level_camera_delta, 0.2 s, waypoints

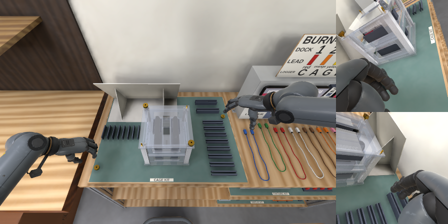R 292 511 376, 0 100 0, -64 0 76, 96, tips 17 -13 122, 29 106 123, 6 106 125, -18 107 121. L -342 626 254, 0 100 -1, -86 0 -50, 37, tips 17 -20 124, 26 -74 125, 6 -73 125, -15 -74 121. Base. Head -1 52. Camera 773, 0 78 62, 100 0 0

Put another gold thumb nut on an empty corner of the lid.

R500500500t500500500i500500500m500500500r500499500 L501545500500500501500t500500500i500500500m500500500r500501500
